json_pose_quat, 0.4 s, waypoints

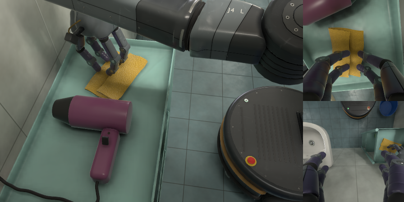R 680 -91 1123, 0 0 -100, 0 100 0, 151, tips 22 -87 176, 22 87 176, -22 87 176, -22 -87 176. L 734 214 838, -12 5 -99, 94 -32 -13, 19, tips 22 19 176, 22 -19 176, -22 -20 176, -22 19 176. Camera 538 698 1356, 9 -58 -81, -99 -15 -1
{"right": {"position": [0.680, -0.091, 1.123], "rotation": [0.000, 0.000, -1.000, 0.000], "gripper": 0.151, "thumb": [0.022, -0.087, 0.176], "index": [0.022, 0.087, 0.176], "middle": [-0.022, 0.087, 0.176], "ring": [-0.022, -0.087, 0.176]}, "left": {"position": [0.734, 0.214, 0.838], "rotation": [0.058, -0.811, -0.581, 0.034], "gripper": 0.019, "thumb": [0.022, 0.019, 0.176], "index": [0.022, -0.019, 0.176], "middle": [-0.022, -0.020, 0.176], "ring": [-0.022, 0.019, 0.176]}}

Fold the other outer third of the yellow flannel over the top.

{"left": {"position": [0.734, 0.214, 0.823], "rotation": [0.061, -0.809, -0.583, 0.037], "gripper": 0.007, "thumb": [0.022, 0.016, 0.175], "index": [0.022, -0.012, 0.173], "middle": [-0.022, -0.014, 0.173], "ring": [-0.022, 0.012, 0.173]}}
